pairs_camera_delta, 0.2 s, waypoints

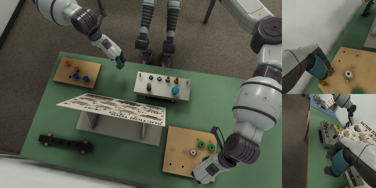R -128 -168 1003, 3 36 93, 73 63 -26, 32, tips 21 32 153, 34 84 155, 9 85 154. L 242 323 842, 3 36 93, 71 -66 23, 0, tips 21 -44 153, 24 -70 155, 9 -54 84. Base. Camera 1772, -3 -36 -93

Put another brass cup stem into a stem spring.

R: position x=+0 y=+0 z=+0 grip=+1 thumb thumb_x=+0 thumb_y=+0 thumb_z=+0 index index_x=+0 index_y=+0 index_z=+0 | L: position x=+0 y=+0 z=-1 thumb thumb_x=+1 thumb_y=-12 thumb_z=-4 index index_x=+2 index_y=+13 index_z=-4 middle middle_x=+0 middle_y=+0 middle_z=-3
